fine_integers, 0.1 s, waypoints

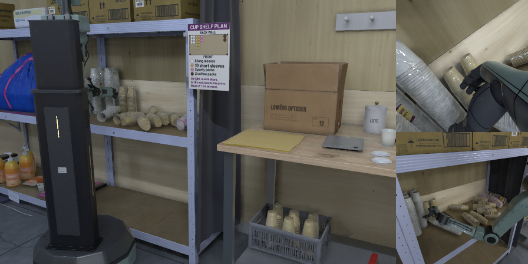R 827 110 992, 90 26 -35, 29 -96 5, 81, tips 15 6 148, 28 107 150, 5 105 150, -16 101 146. Base. Camera -1814 -900 1326, 97 11 -23, 11 -99 -1
82660,11047,99172,-24424,-4035,-17138,8055,1458,621,14787,2766,10672,15024,522,10500,14981,-1597,10098,14575,0,0,0

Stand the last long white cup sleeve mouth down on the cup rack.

80094,10030,99589,-24871,-7197,-15501,7935,1546,673,14780,2770,10699,15026,516,10544,14982,-1601,10091,14579,73,1,9
